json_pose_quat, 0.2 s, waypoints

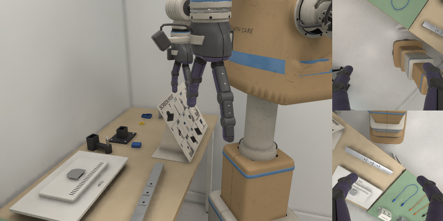R 285 16 1200, 1 0 -100, -2 100 0, 111, tips 0 -64 147, 0 64 147. L 351 349 1274, 0 0 -100, 0 -100 0, 126, tips 0 75 146, 0 -74 147. Base. Camera 529 747 1447, -24 -90 -36, -96 27 -3
{"right": {"position": [0.285, 0.016, 1.200], "rotation": [0.003, -0.008, 1.000, 0.000], "gripper": 0.111, "thumb": [0.000, -0.064, 0.147], "index": [0.000, 0.064, 0.147]}, "left": {"position": [0.351, 0.349, 1.274], "rotation": [0.001, 1.000, 0.000, -0.001], "gripper": 0.126, "thumb": [0.000, 0.075, 0.146], "index": [0.000, -0.074, 0.147]}, "base": [0.000, 0.000, 0.000]}

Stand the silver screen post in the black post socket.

{"right": {"position": [0.288, 0.009, 1.184], "rotation": [0.013, -0.034, 0.999, 0.009], "gripper": 0.097, "thumb": [0.000, -0.057, 0.146], "index": [0.000, 0.054, 0.146]}, "left": {"rotation": [0.000, 1.000, 0.000, -0.001]}}
